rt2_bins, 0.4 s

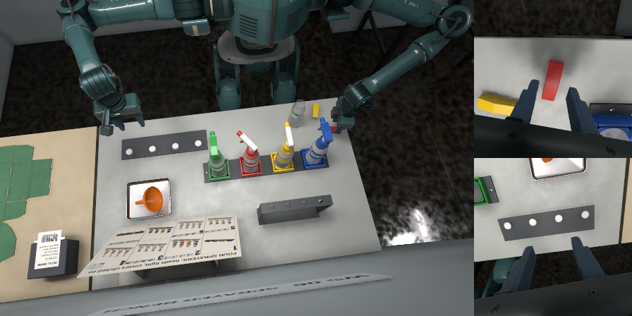R 331 -443 276, 0 0 -100, 8 -100 0, 50. L 316 260 53, 0 0 -100, 98 -21 0, 39. Base. Camera 749 -167 1021, -34 3 -94, 13 99 -1

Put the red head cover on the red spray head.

0 128 128 128 128 128 128 140 128 126 121 128 128 128 164 128 128 128
